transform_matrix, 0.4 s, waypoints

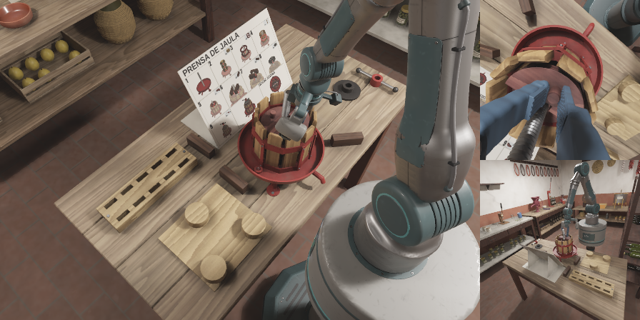R 382 -177 232, 15 -3 -99, -26 96 -7, 17. Base. Camera 98 430 1029, 35 -43 -83, -79 -62 -1
matrix: -0.954 -0.263 0.146 0.382 -0.270 0.962 -0.034 -0.177 -0.131 -0.072 -0.989 0.232; gripper: 0.017
base: 0.000 0.000 0.000

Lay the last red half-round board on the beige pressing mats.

matrix: -0.955 -0.257 0.148 0.381 -0.264 0.964 -0.036 -0.177 -0.133 -0.073 -0.988 0.227; gripper: 0.000
base: 0.000 0.001 0.000
